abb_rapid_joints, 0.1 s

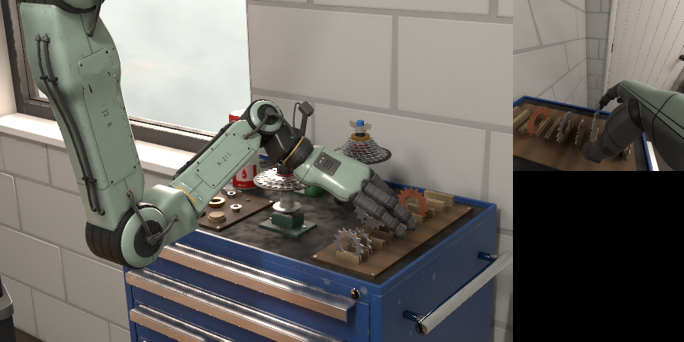R joints -23 4 108 -43 -84 99, 619 74 76, 53 12 -84, 31 -95 6, 103, tips 19 11 149, 27 105 149, 5 161 140, -19 155 133. Torso joints 820. Base. Camera -190 -1109 656, 42 85 -33, 89 -46 -5
MoveAbsJ [-23.4,4.0,107.6,-43.1,-83.7,99.2], vmax, fine, tool0;
g_MoveTo 103.2;
Set_thumb [19.0,11.1,148.7];
Set_index [26.6,105.3,149.0];
Set_middle [5.4,161.3,140.1];
Set_ring [-19.2,155.1,132.6];
Set_torso [819.9];
Set_base [0.0,0.0,0.0];

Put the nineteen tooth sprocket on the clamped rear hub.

MoveAbsJ [-23.5,4.6,111.1,-42.7,-85.6,93.0], vmax, fine, tool0;
g_MoveTo 87.8;
Set_thumb [19.8,16.3,148.7];
Set_index [26.9,100.6,149.1];
Set_middle [5.4,160.6,140.0];
Set_ring [-19.5,154.7,132.9];
